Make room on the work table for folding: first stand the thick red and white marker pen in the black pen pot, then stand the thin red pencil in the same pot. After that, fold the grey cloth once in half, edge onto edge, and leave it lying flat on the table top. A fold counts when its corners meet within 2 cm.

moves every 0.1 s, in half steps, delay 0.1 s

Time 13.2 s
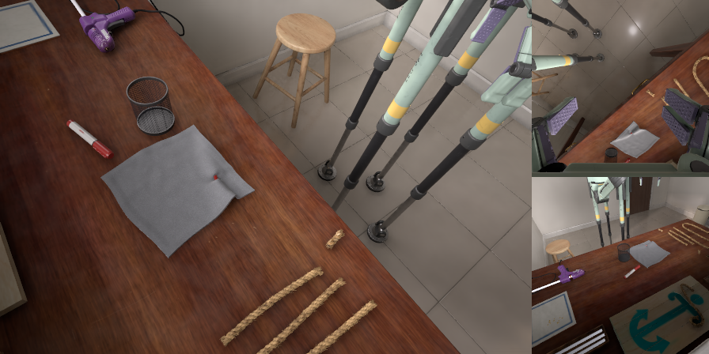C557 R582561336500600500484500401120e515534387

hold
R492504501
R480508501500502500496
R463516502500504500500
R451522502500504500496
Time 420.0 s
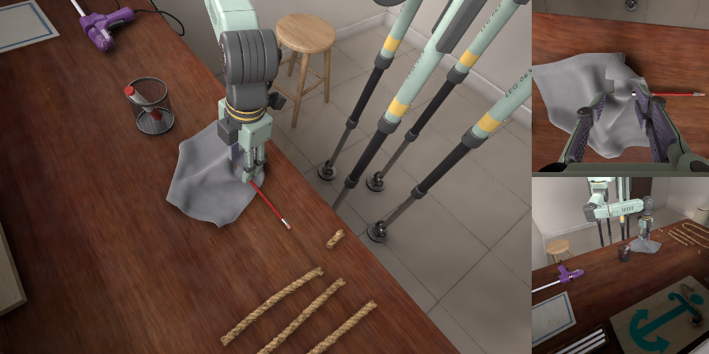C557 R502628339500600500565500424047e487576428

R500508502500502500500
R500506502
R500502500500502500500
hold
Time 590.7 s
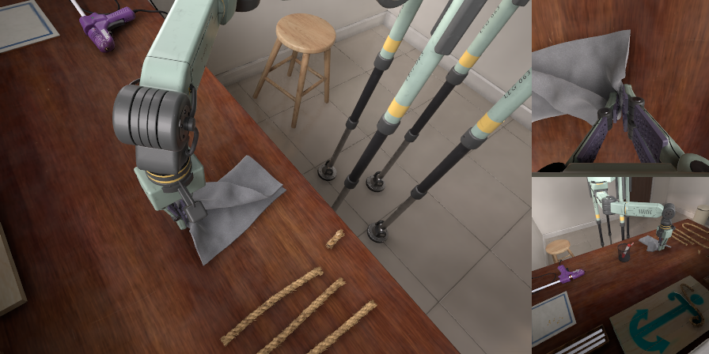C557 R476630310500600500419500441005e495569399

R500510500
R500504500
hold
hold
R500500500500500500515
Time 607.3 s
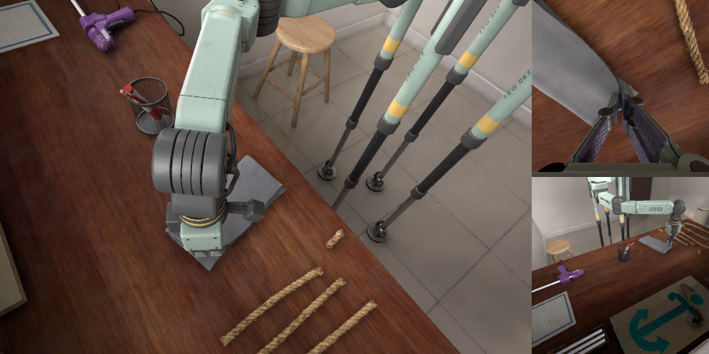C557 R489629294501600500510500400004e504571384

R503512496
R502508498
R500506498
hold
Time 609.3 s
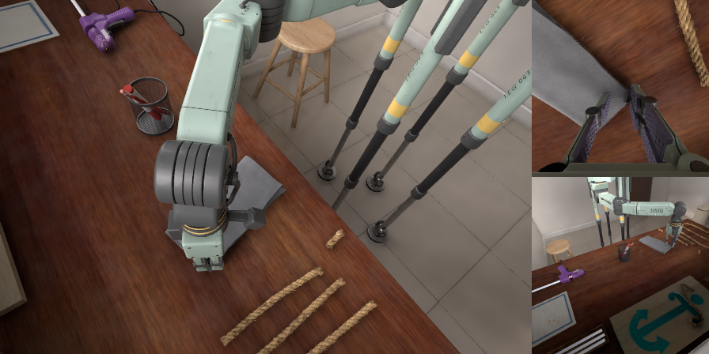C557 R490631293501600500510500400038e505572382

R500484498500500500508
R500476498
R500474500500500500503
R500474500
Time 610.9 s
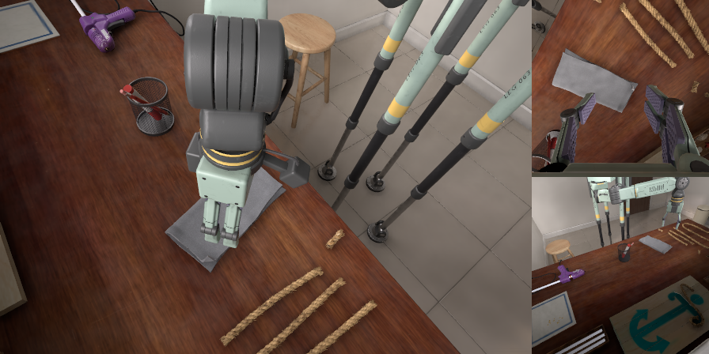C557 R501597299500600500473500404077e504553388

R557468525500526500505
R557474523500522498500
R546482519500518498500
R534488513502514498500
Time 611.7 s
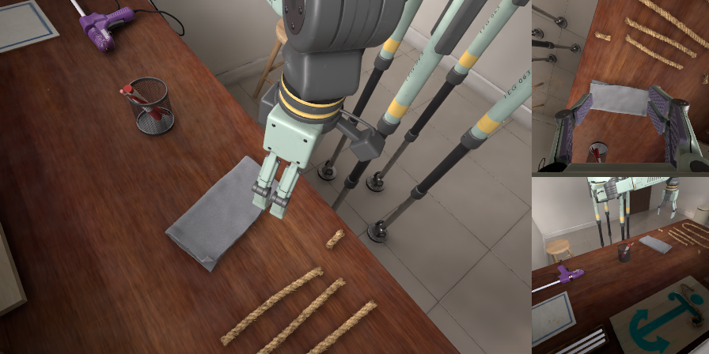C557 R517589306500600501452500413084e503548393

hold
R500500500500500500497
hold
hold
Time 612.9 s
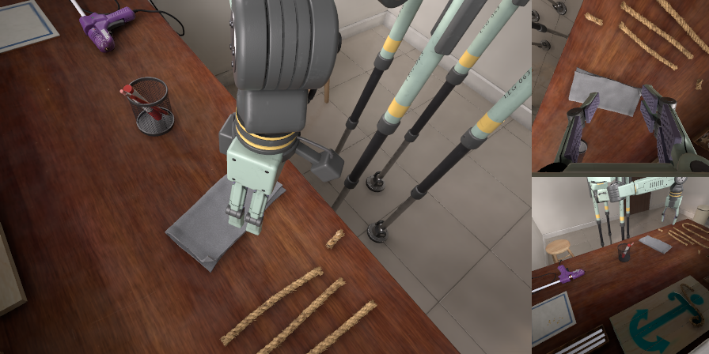C557 R505597299500600500469500405059e504555387

R461542480500478500500
R465544480498478502486
R469546481498478502500
R474546484500478502488
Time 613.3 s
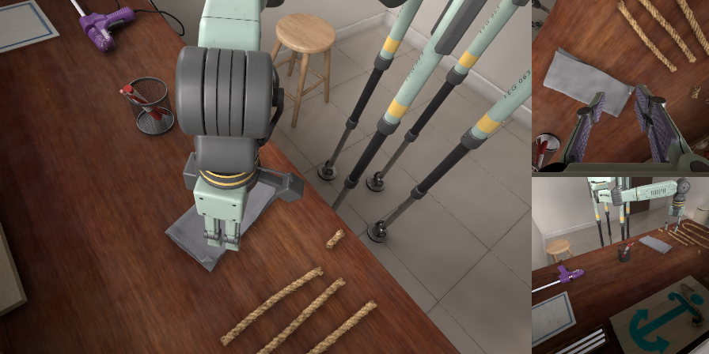C557 R496607294500600500486500401042e506560383

R478548486500478500500
R480548487498480500496
R485548490498486502500
R489544492500490502500
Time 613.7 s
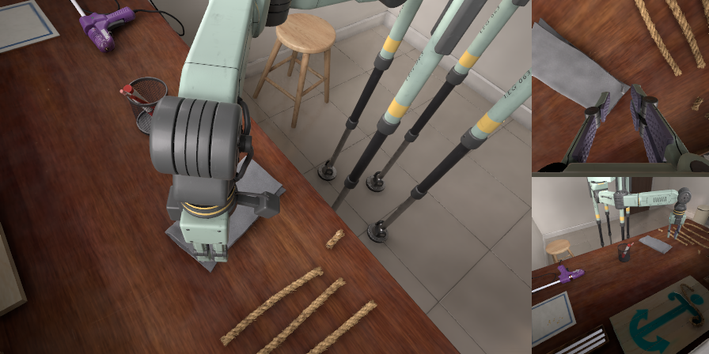C557 R492617291500600500501500400032e507566380

R493536495500492500500
R494524497500494500500
R498512500
R500504500500500502503
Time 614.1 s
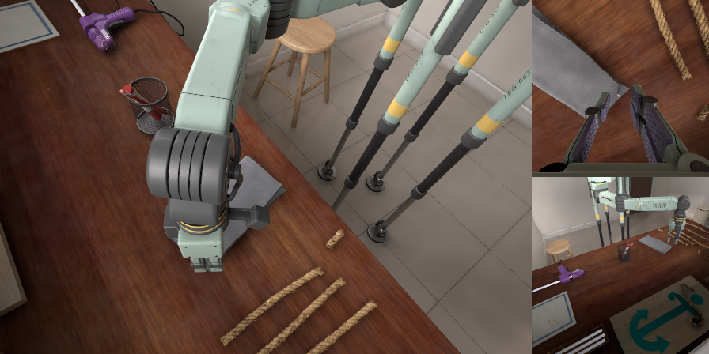C557 R490624290500600500507500400031e508568379

hold
hold
R500500500500500500496
hold
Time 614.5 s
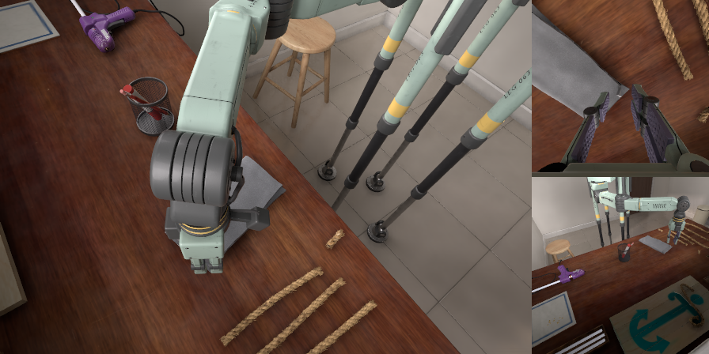C557 R490624290499600500507500400034e507568379

hold
hold
R500502500
R500506500
R498510500
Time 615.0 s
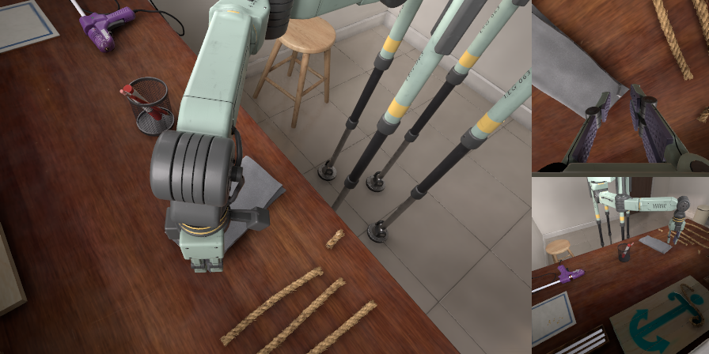C557 R490625290499600500507500400030e507569379

R498514500
R500518500
R500518500
R498518500500500498500
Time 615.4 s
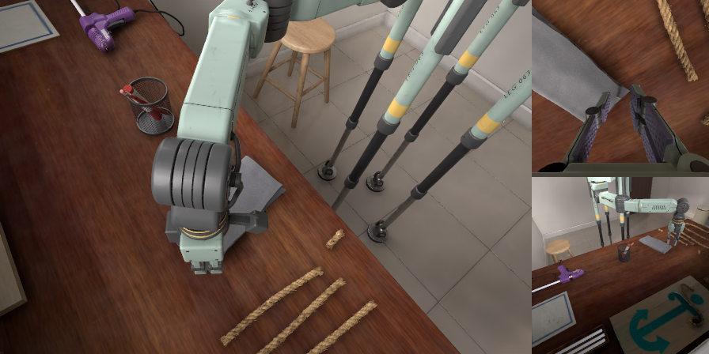C557 R490628290499600500507500400030e507570379

R498516500
R500512500
R500506500
R500504498
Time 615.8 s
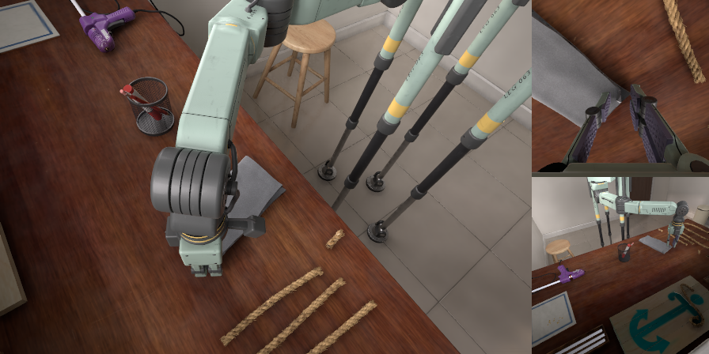C557 R490631290500600501507501400030e507572379

R501502494
R502500490
R502500490
R502500490
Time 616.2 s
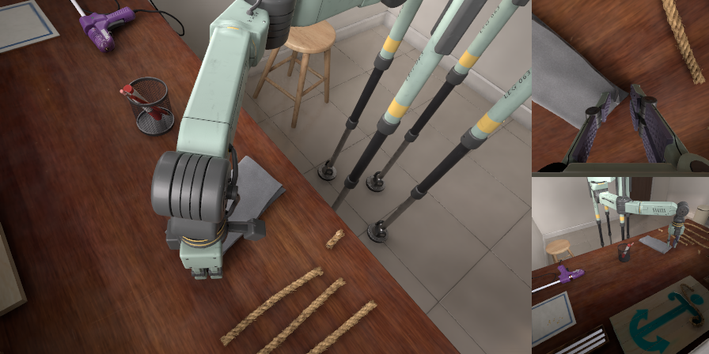C557 R490631289500600501507501400030e509572377

R499502492
R500502490
R500500490
R502500490
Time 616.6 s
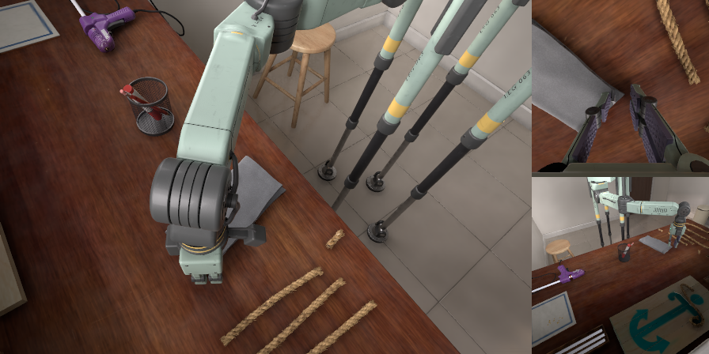C557 R490632287501600501507501400030e511572374

R501500492
R501502492
R499502492
hold
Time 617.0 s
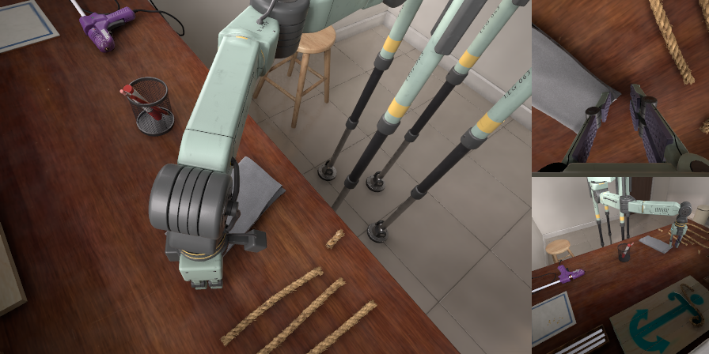C557 R490632285500600501507501400030e514573372

R500500498
hold
hold
R500494498
R500490498
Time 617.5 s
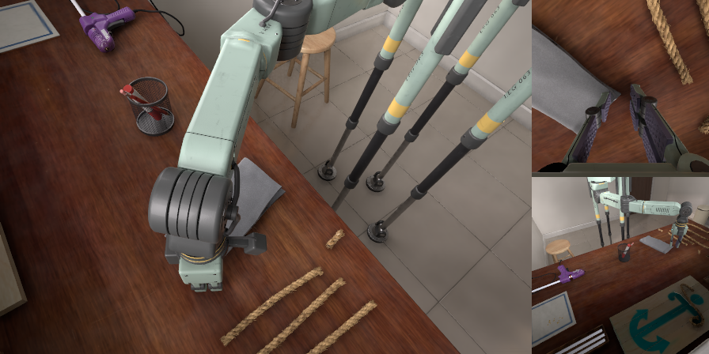C557 R490632284500600501507501400030e514572371

R501490496
R501492494
R501496492
R501502492
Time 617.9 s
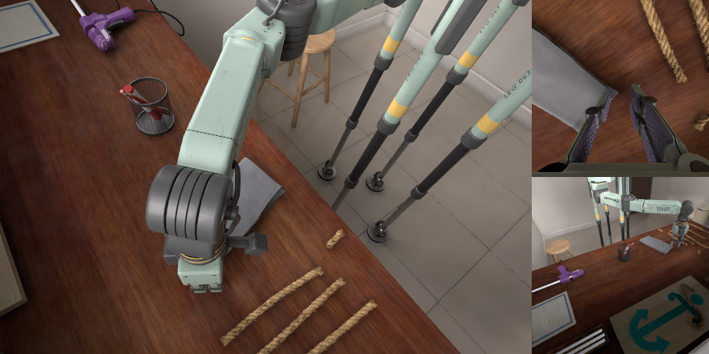C557 R490630283500600500507500400030e516572370

R501508492
R499510494
R500508498
R500508500
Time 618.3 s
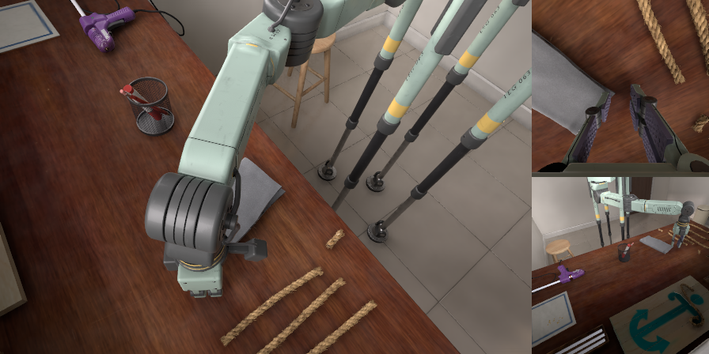C557 R490631282500600501507501400030e518572368

hold
hold
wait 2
R500502500
R500506500
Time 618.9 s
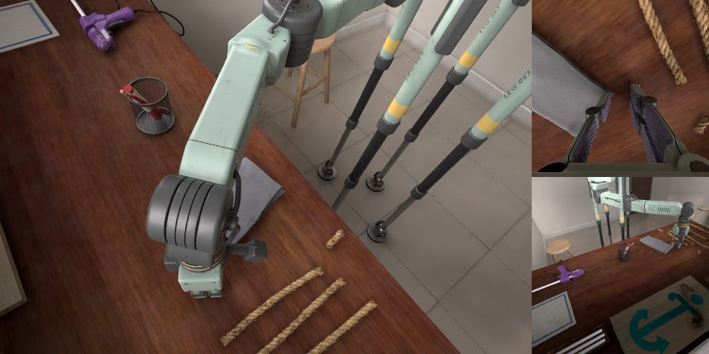C557 R490632282500600500507500400030e517573368

R500506500
R500506500
R500506500
R500506500
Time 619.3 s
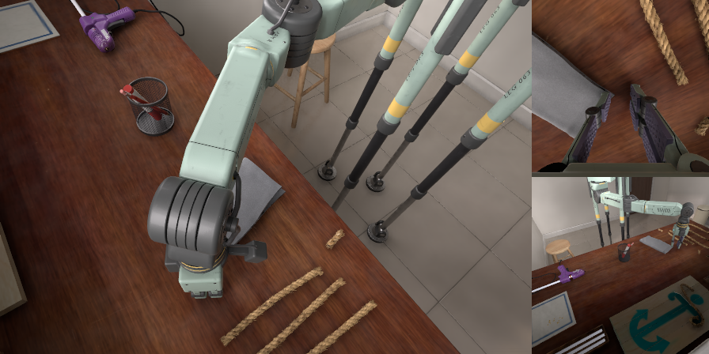C557 R490633282500600501507501400030e517573368

hold
R500506500
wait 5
R500508498
hold
R500506500
hold
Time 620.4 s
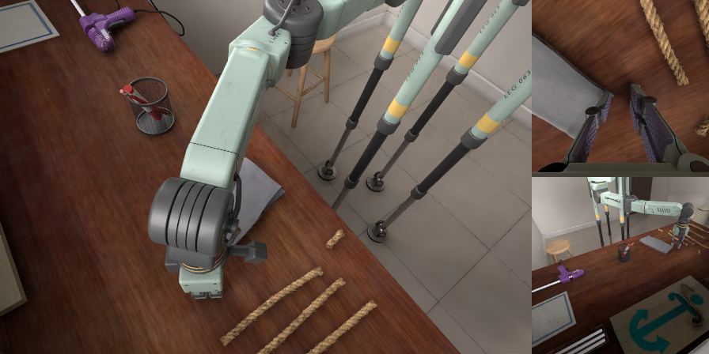C557 R490633282500600501507501400031e518573368

hold
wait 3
R500500500
R500498500
R500492500
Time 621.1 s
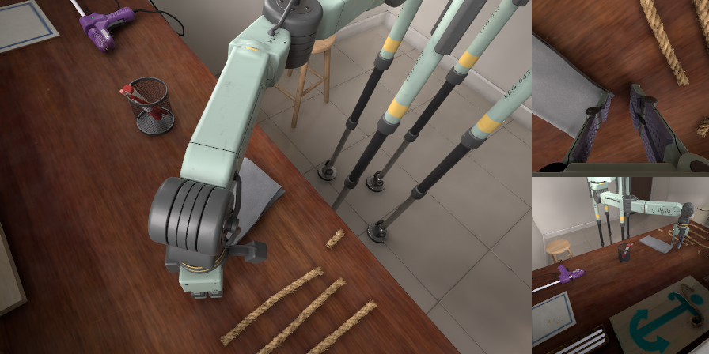C557 R490633282500600501507501400030e517573368

R500484500498500500506
R500478500
R500472502500500500518
R501460504
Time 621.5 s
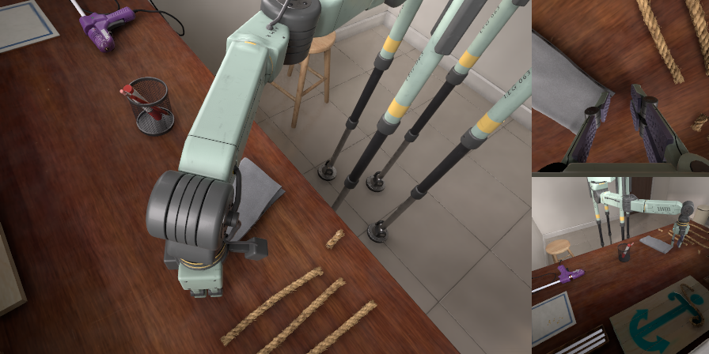C557 R490629282500600500507500400038e517571369

R501448508500502502519
R504440513500512502500
R507436517500524500521
R515436521500528498500
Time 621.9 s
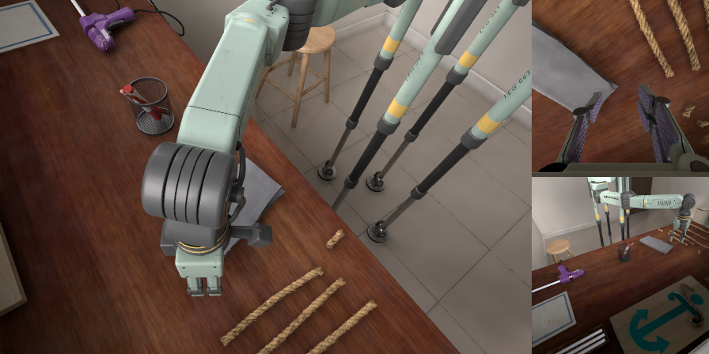C557 R491618284499600500501500400063e514564372

R520436525500528498517
R528438527500528500500
R534442528500528500520
R539444532500530498500
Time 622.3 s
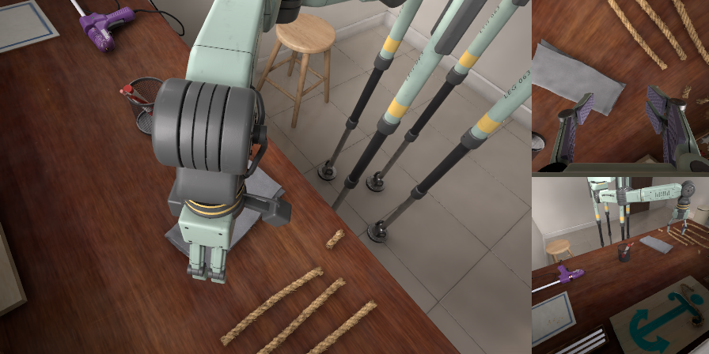C557 R496604290499600499479499402086e509557380

R545446535500530498517
R549450538502528498500
R553452539502526498517
R553458537500524498500
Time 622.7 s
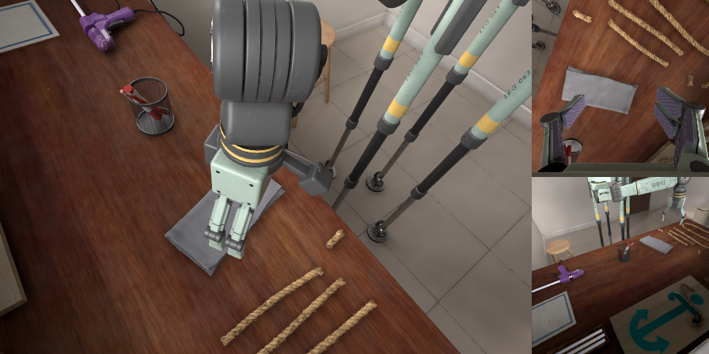C557 R506592298499600500458499409109e506550387

R549464534500522498507
R540474529502518498500
R529482519502512498500
R515492508
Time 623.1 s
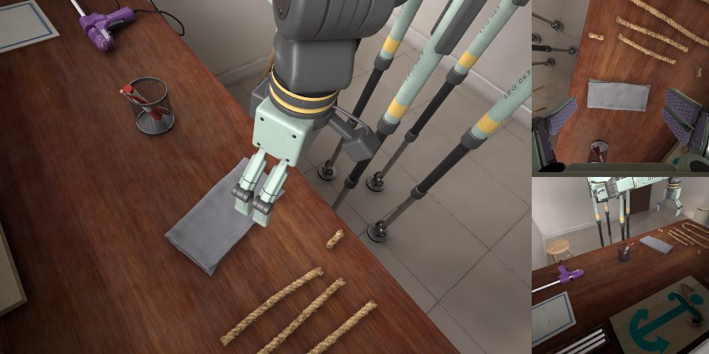C557 R516585305499600500445499417120e504546392

hold
R500500500500500500500
hold
R500500500
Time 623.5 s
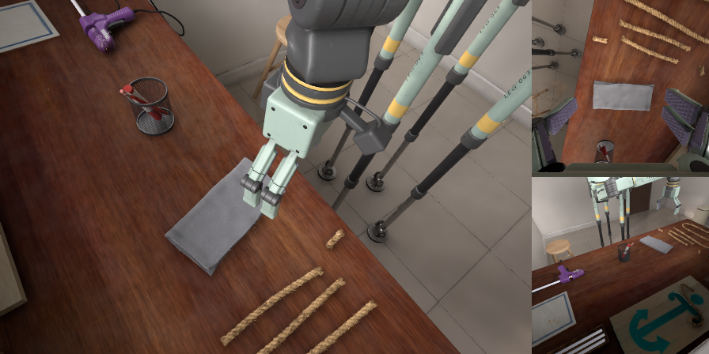C557 R517584305499600500444499417120e504546392

hold
hold
hold
hold
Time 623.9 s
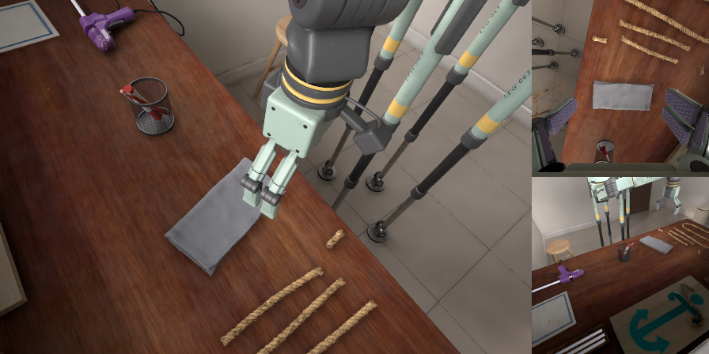C557 R517584305499600500444500417120e504546392

hold
